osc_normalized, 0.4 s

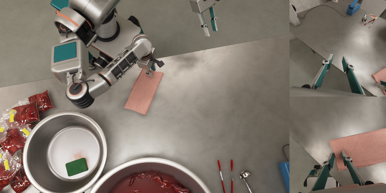R 531 -190 24, 21 3 -98, 18 -98 1, 30. L 685 93 193, 63 -22 -74, -33 -94 0, 36. Camera 748 -588 1219, -14 21 -97, 83 55 0

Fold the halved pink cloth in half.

[0.016, -0.058, -0.010, 0.009, -0.002, 0.003, 0.91, 0.000, 0.000, 0.000, 0.000, 0.000, 0.000, 0.50]
